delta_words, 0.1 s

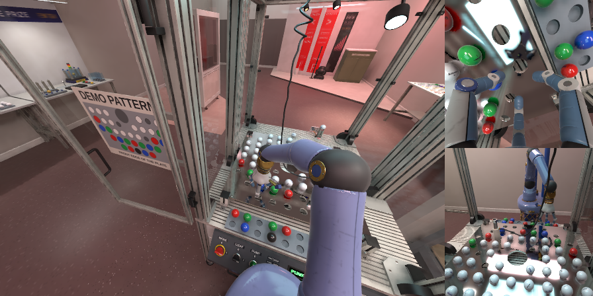R 188 654 468, 0 100 2, -99 1 -17, 54, tips 0 -35 146, 30 17 146, -30 17 146. Base. Head 20 39. Camera 778, 0 63 78, 100 0 0

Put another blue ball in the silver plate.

R left 25 up 1 near 47 tipnear 1 close 1t500500500i500500500m500499500 B500500500 E499500
